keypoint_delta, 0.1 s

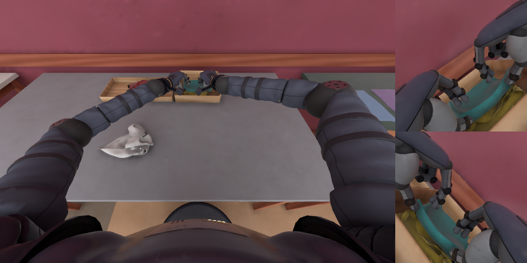R 30 439 621, -13 88 47, -37 -48 80, 21, tips 15 28 124, 24 64 126, 6 65 125, -10 41 62, -21 39 56. L -64 441 621, 34 83 44, -32 54 -78, 21, tips 15 -29 124, 24 -64 126, 6 -66 125, -10 -41 62, -22 -40 56. Base. Head 0 54. Camera 507, 0 81 58, 100 0 0

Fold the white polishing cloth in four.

R499499500503503495498497505t500497500i499504499m500503500r500500502l500500502 L500499500499504495503497505t500503500i500497500m500497500r500500502l500500501
